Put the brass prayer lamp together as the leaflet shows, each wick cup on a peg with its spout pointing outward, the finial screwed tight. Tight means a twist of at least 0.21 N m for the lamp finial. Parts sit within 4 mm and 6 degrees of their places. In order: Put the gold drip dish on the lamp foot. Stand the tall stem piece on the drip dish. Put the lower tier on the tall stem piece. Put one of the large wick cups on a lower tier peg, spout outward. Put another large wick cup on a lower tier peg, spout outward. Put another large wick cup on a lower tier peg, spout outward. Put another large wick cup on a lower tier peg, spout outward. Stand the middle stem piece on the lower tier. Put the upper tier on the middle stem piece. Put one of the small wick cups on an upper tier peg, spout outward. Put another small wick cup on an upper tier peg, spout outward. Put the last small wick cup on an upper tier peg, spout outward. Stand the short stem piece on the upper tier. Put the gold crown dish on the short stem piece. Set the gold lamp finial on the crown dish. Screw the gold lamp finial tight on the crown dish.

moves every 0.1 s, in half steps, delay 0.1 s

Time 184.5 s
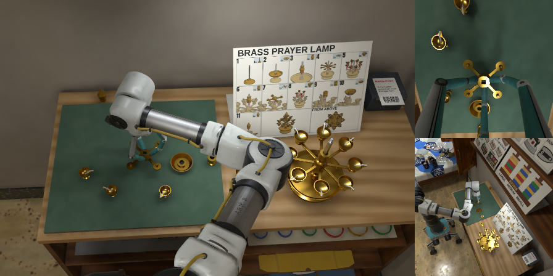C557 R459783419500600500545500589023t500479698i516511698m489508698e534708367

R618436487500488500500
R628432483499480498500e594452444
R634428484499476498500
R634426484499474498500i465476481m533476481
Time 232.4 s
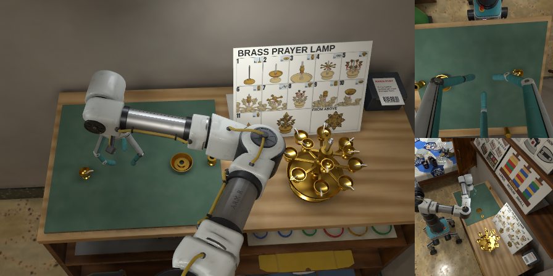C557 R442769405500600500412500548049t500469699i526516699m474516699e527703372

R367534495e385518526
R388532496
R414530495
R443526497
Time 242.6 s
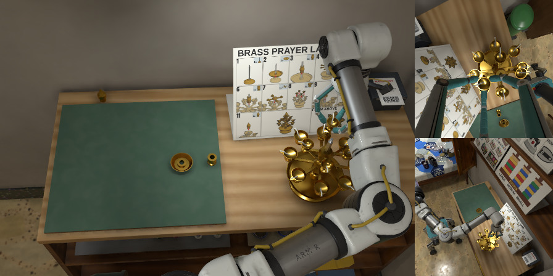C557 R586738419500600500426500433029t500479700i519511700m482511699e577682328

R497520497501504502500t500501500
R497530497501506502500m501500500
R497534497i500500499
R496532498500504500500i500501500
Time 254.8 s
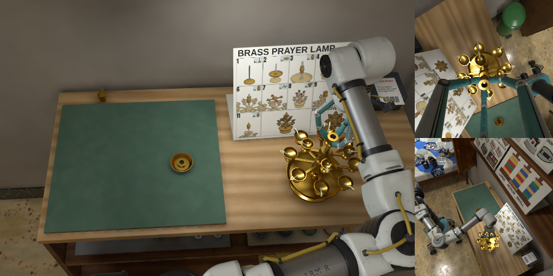C557 R584737405500600500422500438020t500484698i514509699m485509699e582683315

R497540497
R497532497
R497522497
hold
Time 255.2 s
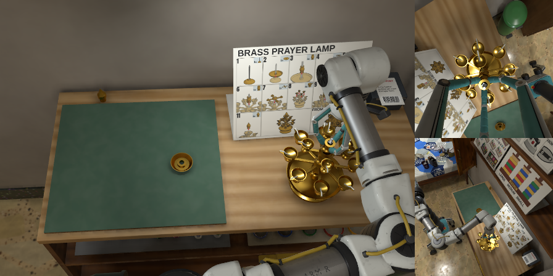C557 R584744405500600500422500438020t500484698i514509699m486509699e582684314

hold
hold
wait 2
Rt500506498i490495496m511494496
Rt500501500i500500501m500500501
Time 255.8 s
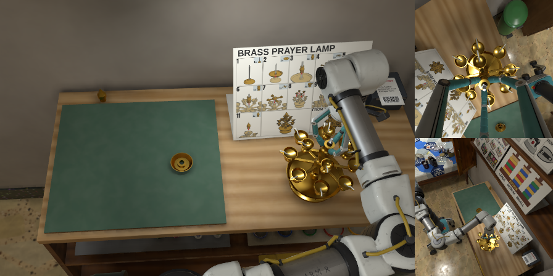C557 R584745405500600500422500438020t500484698i514509699m486509699e582685314

Rt500499500i501500500m499500500
R499496498t500499500i501501500m499501500
Rt500498499i501501499m499501499
Rt500498500i502501500m498501500
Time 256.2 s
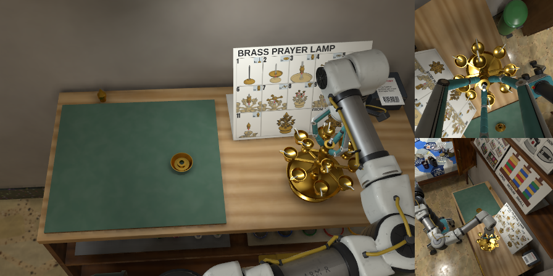C557 R584745405500600500422500438024t500482699i516510699m484510699e582685314

Rt500493500i506503500m494503500
R496496498t500493501
hold
Rt500498501
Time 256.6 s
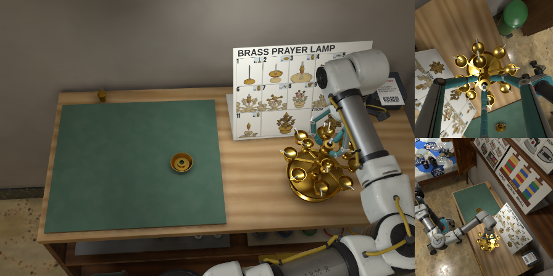C557 R584745406500600500422500438037t500475699i522513699m478513699e582685314

R497488497
R497472497
R490452500e498488510
R474432506
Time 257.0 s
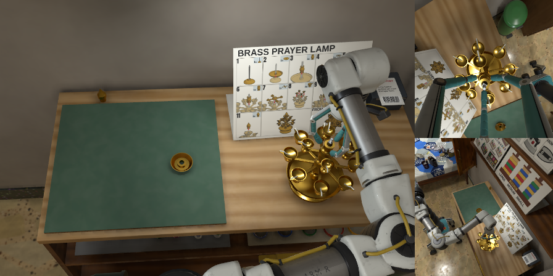C557 R584743406500600500422500438039t500474699i522513699m478514699e582684314

R449430516
R418444526
R392474529t500494500i505503500m494502500
R374506525t500488500i510506500m490505500
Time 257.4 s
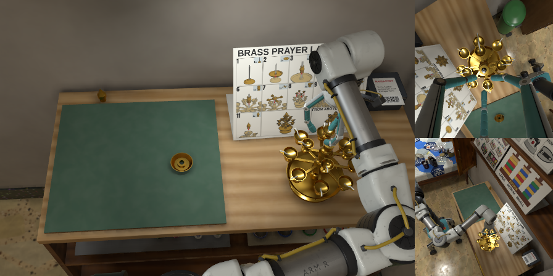C557 R576733408500600500422500438039t500474700i522513699m478514699e581682318

R366534519t500484500i514508500m486507500
R365550514
R367560510t500495500e485512533
R367566508
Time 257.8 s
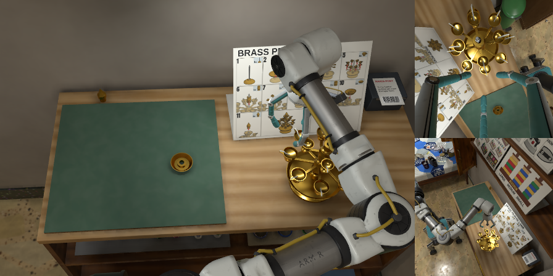C557 R553740412500600500422500438072t500457700i537521699m463521699e578684325

R369570506501500502500
R369570506
R369572506
R369572506
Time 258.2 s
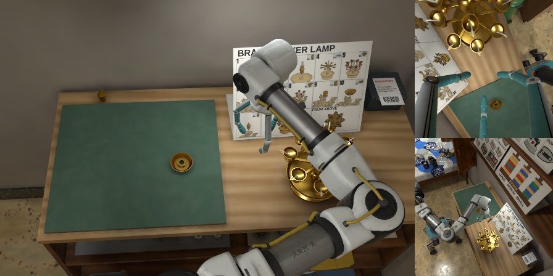C557 R535750413500600500422500438073t500457700i537522699m463521699e575686330

R369572506
R369572506e460530556
R369572506e454530561
R369570506
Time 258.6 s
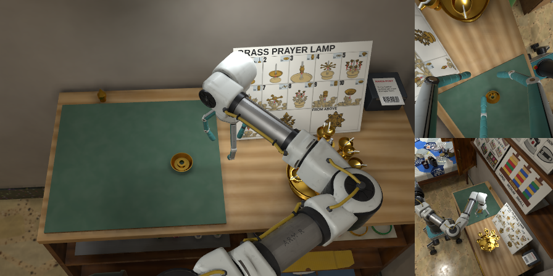C557 R515762415500600500422500438073t500457700i537522699m463521699e569691339

R370570505
R376570506
R390566504
R412556502
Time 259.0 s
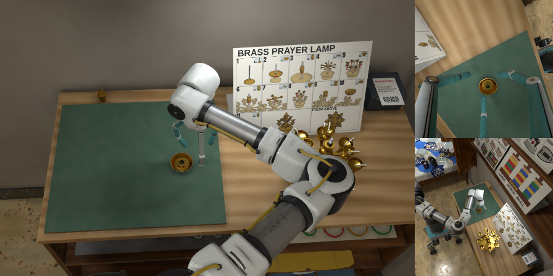C557 R495773416500600500422500438073t500457700i537522699m463521699e560697349

R437546502
R460534499
R479526499
R490518498
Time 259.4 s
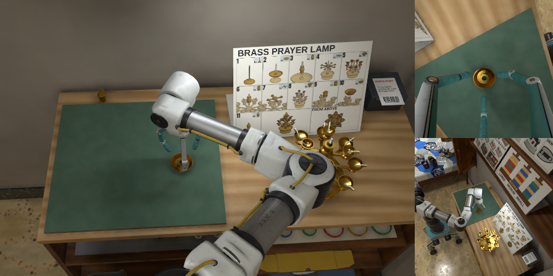C557 R485781417500600500422500438073t500457700i537522699m463521699e553702355

hold
hold
R499500498
hold
hold
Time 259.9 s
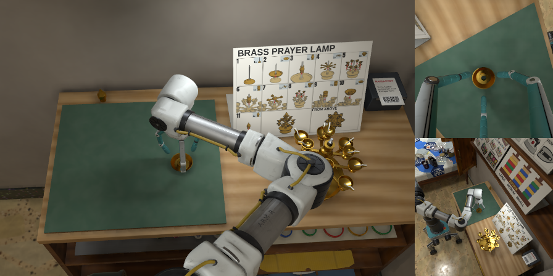C557 R485783417500600500422500438073t500457700i537522699m463521699e553703355

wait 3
R499510498
R499522498
R499536498
R499540498
R497536497
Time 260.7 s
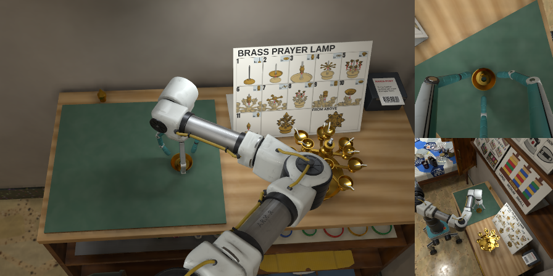C557 R485786417500600500422500438073t500457700i537522699m463521699e552705355

R497526497
hold
hold
hold
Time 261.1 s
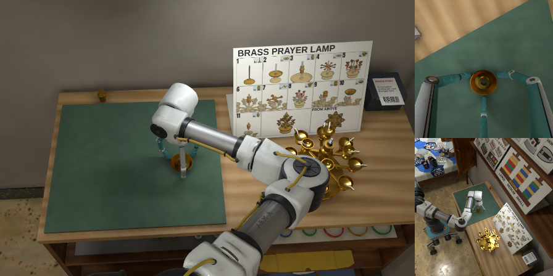C557 R485791417500600500422500438073t500457700i537522699m463521699e552707355

Rt500503500i498499500m502499500
Rt500505500i496497500m504498500
Rt500505500
Rt500505500i496498500m504498500
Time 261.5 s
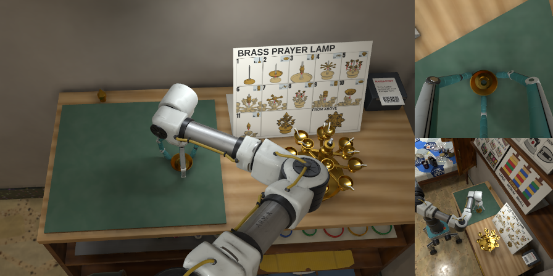C557 R484791417500600500422500438066t500461700i534520699m465520699e552707355

Rt500501500i496498500m504498500
Rt500499500i500500501m500500501
Rt500501500i499499500m501499500
hold
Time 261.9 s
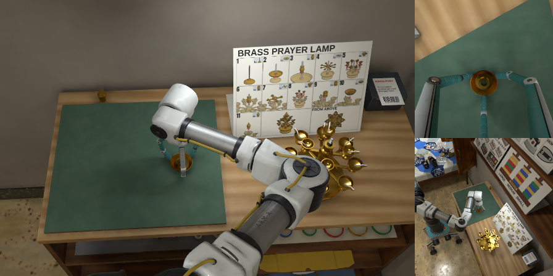C557 R485791417500600500422500438063t500462700i533519700m467519700e552707355

Rt500503499i498499499
R499492498m502499500
R499486498t500502500e503488500
R499472498
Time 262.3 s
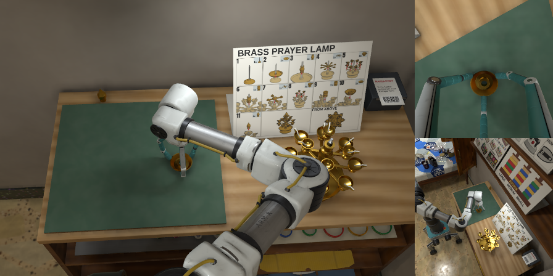C557 R485791417500600500422500438061t500464699i532519699m467519700e552707355

R499460498t500501500
R499456496
R497458497
R497470497
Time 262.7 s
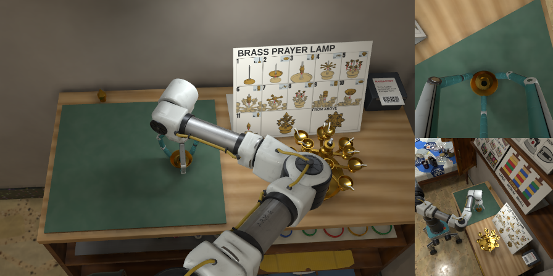C557 R485786417500600500422500438061t500463699i532519699m467519700e552704355

hold
hold
R499496498
hold
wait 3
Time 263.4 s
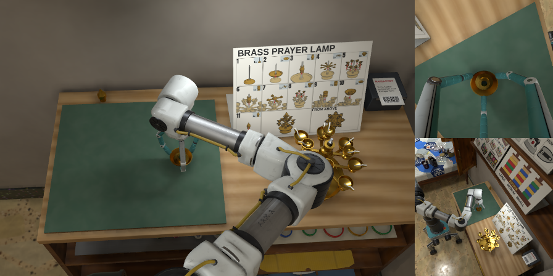C557 R485784417500600500422500438061t500463699i532519699m467519700e553703355

R499498498
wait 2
R503482497
R510462497
R535434495
R562412491
R590404487
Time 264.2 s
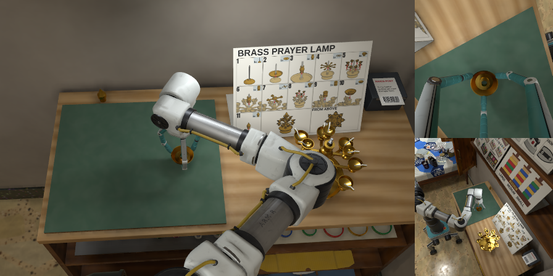C557 R486779417500600500421500438061t500463699i532519699m467519700e554701354

R608406484
R620412483
R625420483
R630424482e559462426
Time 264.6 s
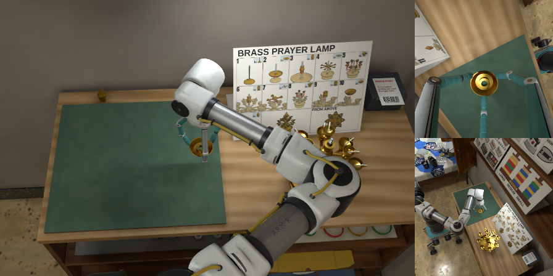C557 R502765415500600500422500438061t500463699i532519699m467519700e564695346

R633428482e553462429
R634430481
R634432481
R633432480
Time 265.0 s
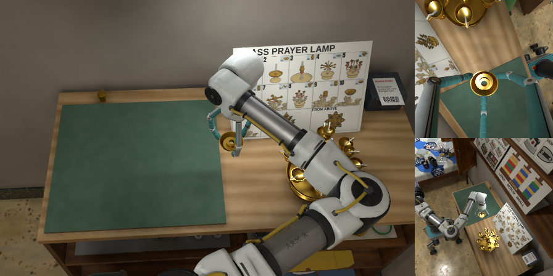C557 R523754413499600500422500438061t500463699i532519699m467519700e573688335

R633430482
R634430481
R634430481
R634430481
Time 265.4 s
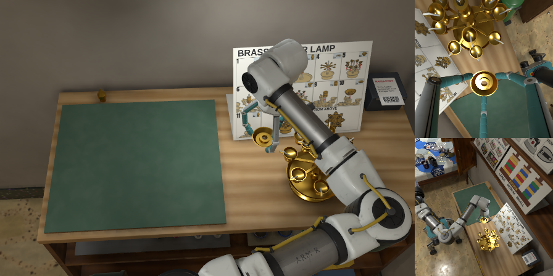C557 R545744410499600500422500438061t500463699i532519699m467519700e578685325

R633432480
R631436481
R627444482
R611458484
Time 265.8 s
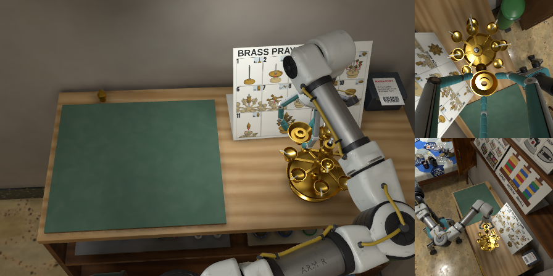C557 R566734408499600500422499438061t500463699i532519699m467519700e581683319

R588476485e506492485
R559494491
R535506492
R516510495
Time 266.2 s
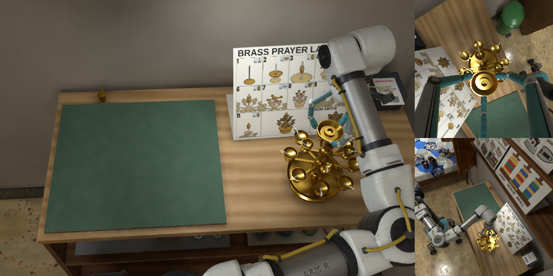C557 R582729406499600500422499438061t500463699i532519699m468519700e581682317

R506510495
R500506497
hold
hold
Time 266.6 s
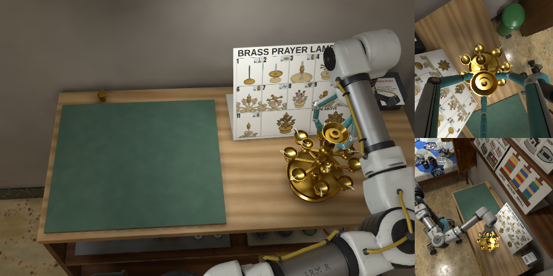C557 R585731406500600500422500438061t500463699i532519699m468519700e582682316

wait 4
R496494495
hold
hold
R497496497
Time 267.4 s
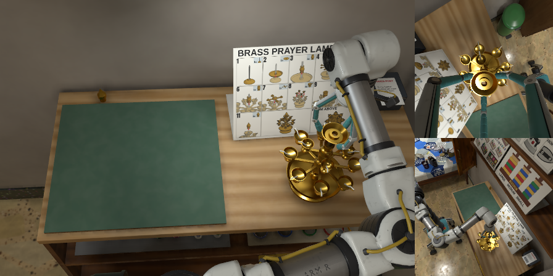C557 R584731406500600500422500438061t500463699i532519699m468519700e582682316

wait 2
R496504498
R496512498
R497518497
R497520497
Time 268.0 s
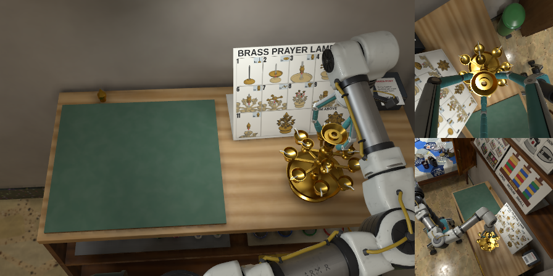C557 R584732406500600500422500438061t500463699i532519699m468519700e582682316

R497522497
R497522497
R497524497
R497522497
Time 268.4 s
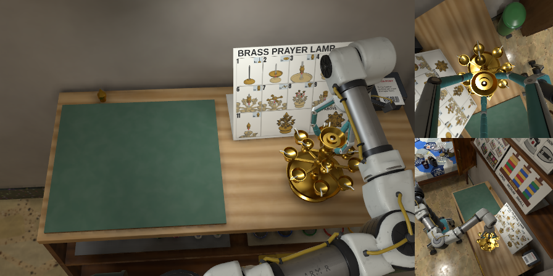C557 R584736405500600500422500438061t500463699i532519699m468519700e582683315

R496520498
R497514497
R497508497
hold
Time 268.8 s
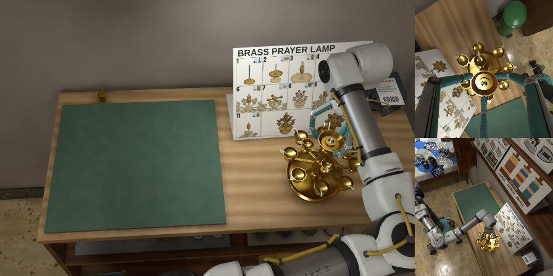C557 R584740405500600500422500438061t500463699i532519699m468519700e582683314

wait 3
Rm501500500
Rt500499500i500500501m499500500
Ri501501500
Rt500498500i502501500m498501500
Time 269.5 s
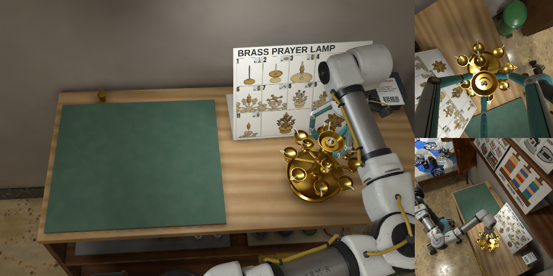C557 R584740405500600500422500438062t500463699i532519699m467519700e582683314

Rt500497500i502501499m498501500
Rt500497500i503502500m497502500
Rt500496500m497502500
Ri502501500
hold
Ri501500500
R499488498
R499472498
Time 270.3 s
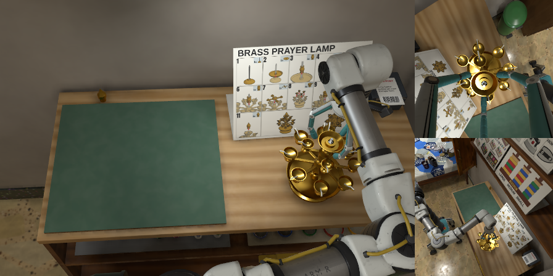C557 R584740405500600500422500438072t500458699i536521699m463521700e582683314

R488454502
R474442509
R447448520
R415464535502500499500
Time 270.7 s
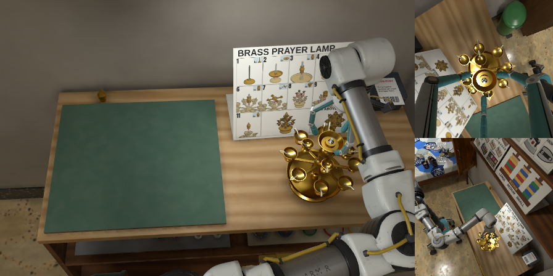C557 R583735406500600500422500438072t500458699i537521699m463521700e582683315

R389488547
R374510554503500500500e477500555
R368526556504500502500t500505500i495497500m505497500
R368536556t500511500i490495500m510494500
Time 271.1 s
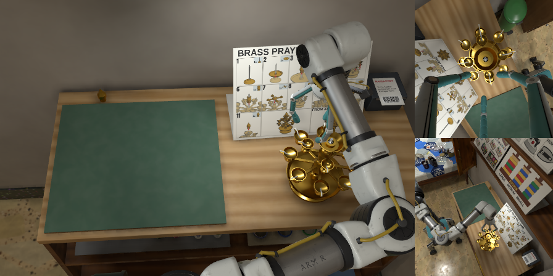C557 R569732413500600501422501438072t500458699i537521699m463521700e579683323

R366540554507500502500t500512500i490494500m511494500
R366544554t500504499i494497499m506497498
R369544555507500502500t500514497i482489495m518490495
R369544555507500502500t500501500i498499500m502499500
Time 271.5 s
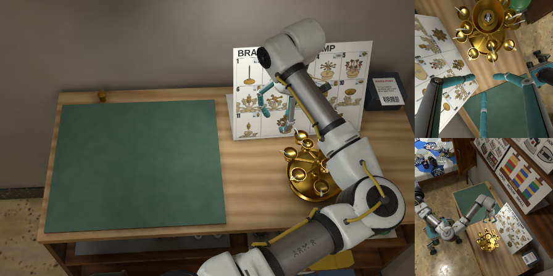C557 R548738422500600503421502438048t500469699i527515699m474515699e574684333

R369546555507500502500t500510499i489494498m512493498
R369546555507500502500t500494502i508505503m492505503
R368546556507500502500e441520571
R369544555507500502500m491505502
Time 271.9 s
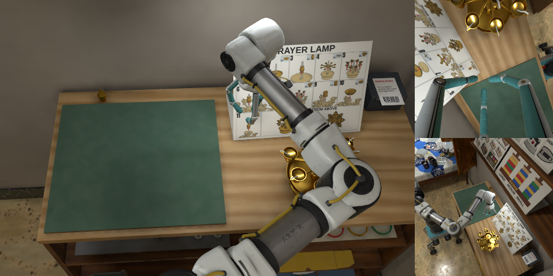C557 R528746431499600506421503438029t500477698i517510697m484510698e566688344

R369544555507500502500
R369544555507500502500
R369546555
R368546556506500501500
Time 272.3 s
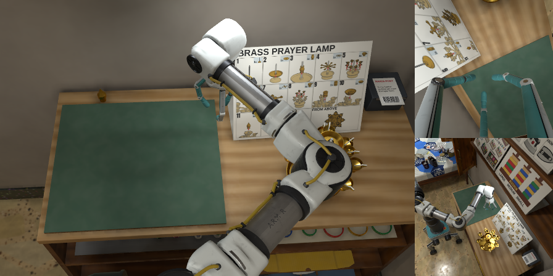C557 R507753441498600509421504438046t500470699i525515700m475515700e556691355

R369546555506500501500
R369544555508500501500e406524558
R369544555e397520558
R369544555e388518555
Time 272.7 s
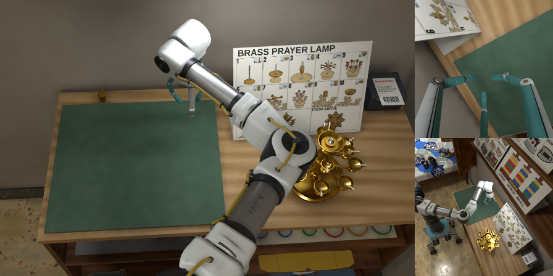C557 R487761450497599511421505439046t500470699i525515700m475515700e541695366

R369544555e376516554
R374542554
R387538548
R405530539
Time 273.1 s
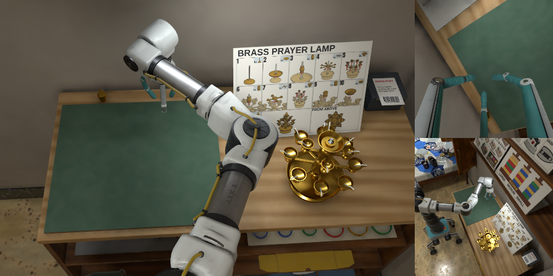C557 R467769459497599513421506439046t500470699i525515700m475515700e522697374

R430522528
R451516519
R469510512
R479506506
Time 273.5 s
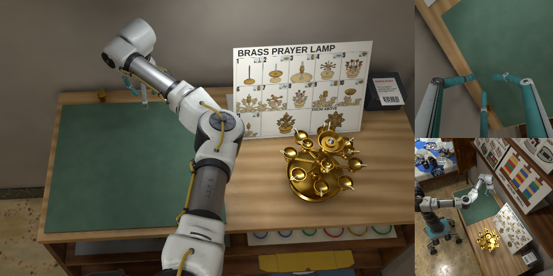C557 R454773465497599513421506439046t500470699i525515700m475515700e507699378

R487502503
hold
hold
hold
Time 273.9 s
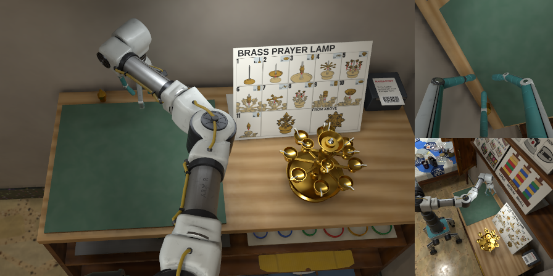C557 R451774466497599514421506439046t500470699i525515700m475515700e504700378

hold
hold
hold
R500498497
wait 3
R499496496
B503508500
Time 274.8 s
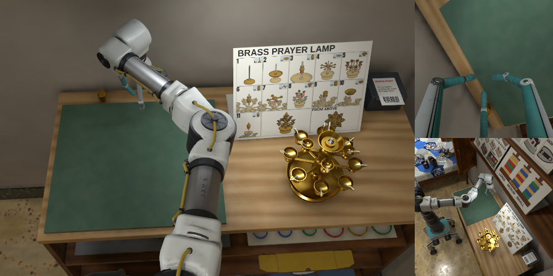C557 R451774466497599514421506439046t500470699i525515700m475515700e504700378

B508522500
B513538499
B517549499
B519555499
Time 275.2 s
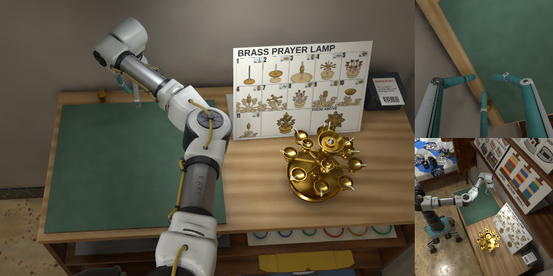C557 R445775468496599514421505439046t500470699i525515700m475515700e496700381

B519554499
B516548499
B513536499
B508520500
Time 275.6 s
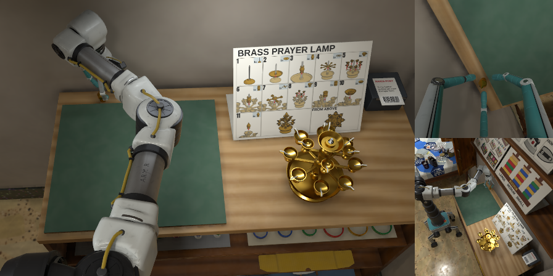C557 R420774474498599514421507439046t500470699i525515700m475515700e473699386

hold
hold
hold
hold
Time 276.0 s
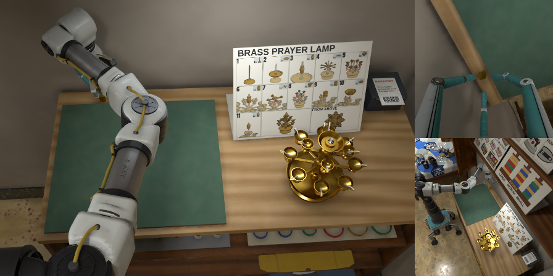C557 R416774475497599514421506439046t500470699i525515700m475515700e470700387

hold
hold
hold
hold
